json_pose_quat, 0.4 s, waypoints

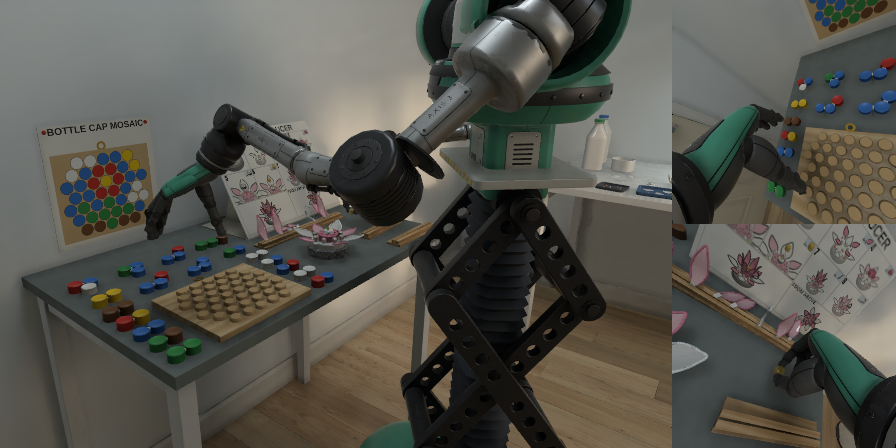R 232 -477 57, 1 0 -100, 75 -67 1, 3, tips 15 33 124, 16 59 125, 7 45 67, -10 41 59, -22 40 54. L 549 14 166, 0 0 -100, -100 0 0, 96, tips 15 12 123, 21 -106 124, 4 -106 125, -13 -107 122, -28 -104 102. Base. Camera 279 882 476, 0 -95 -32, -100 0 1
{"right": {"position": [0.232, -0.477, 0.057], "rotation": [0.003, 0.913, 0.408, 0.004], "gripper": 0.003, "thumb": [0.015, 0.033, 0.124], "index": [0.016, 0.059, 0.125], "middle": [0.007, 0.045, 0.067], "ring": [-0.010, 0.041, 0.059], "little": [-0.022, 0.040, 0.054]}, "left": {"position": [0.549, 0.014, 0.166], "rotation": [0.001, 0.707, -0.707, -0.002], "gripper": 0.096, "thumb": [0.015, 0.012, 0.123], "index": [0.021, -0.106, 0.124], "middle": [0.004, -0.106, 0.125], "ring": [-0.013, -0.107, 0.122], "little": [-0.028, -0.104, 0.102]}, "base": [0.000, 0.000, 0.000]}

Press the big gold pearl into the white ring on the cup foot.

{"right": {"position": [0.281, -0.338, 0.115], "rotation": [0.001, 0.958, 0.286, 0.003], "gripper": 0.001, "thumb": [0.016, 0.040, 0.123], "index": [0.017, 0.053, 0.124], "little": [-0.021, 0.040, 0.055]}, "left": {"rotation": [0.000, 0.708, -0.707, -0.001]}}
